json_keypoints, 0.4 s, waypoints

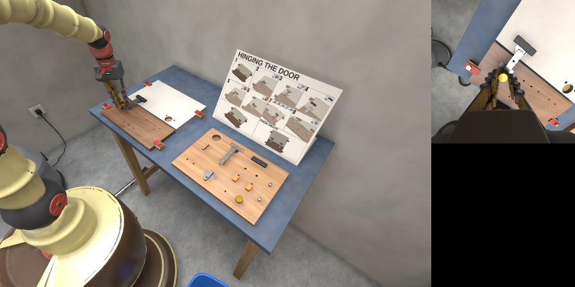R 460 297 50, 0 0 -100, 64 -77 0, 22. Base. Camera 127 -486 642, 52 40 -76, 63 -78 2
{"arm": {"points": [459.6, 297.7, 170.3, 446.1, 313.5, 50.2, 473.2, 281.2, 50.4]}, "base": [0.0, 0.0, 0.000]}

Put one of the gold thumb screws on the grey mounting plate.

{"arm": {"points": [459.5, 298.0, 162.1, 453.2, 305.2, 42.1, 466.0, 289.9, 42.1]}}
